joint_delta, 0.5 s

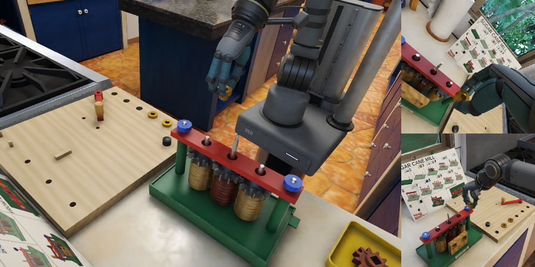R joints -22 -11 -19 105 -6 48 4, 463 20 238, 0 0 -100, 100 3 0, 21, tips 13 20 105, 18 53 106, 3 54 105. Torso joints 532. Base. Camera 846 267 471, -63 -48 -61, -67 74 11

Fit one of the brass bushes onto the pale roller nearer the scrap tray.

R458600573405483503585485t501509498i500494498m500495498 B500500500
